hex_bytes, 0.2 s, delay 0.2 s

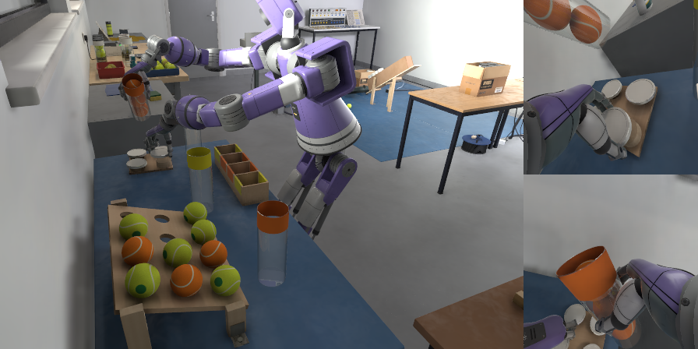R -493 392 1410, 7 95 -32, -98 0 -21, 68, tips 16 4 124, 23 87 125, 6 87 125, -10 43 56. L -403 595 1329, -2 100 -1, 92 2 -40, 74, tips 15 -3 125, 24 -91 126, 6 -92 125, -10 -40 59. Base. Camera 668, 0 46 89, 100 0 0

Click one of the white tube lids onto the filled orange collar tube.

91669797380390F8087338008008008008008008008008008008008005D37F073E90574289162B8008008007FA80E802800800800800800800800800800
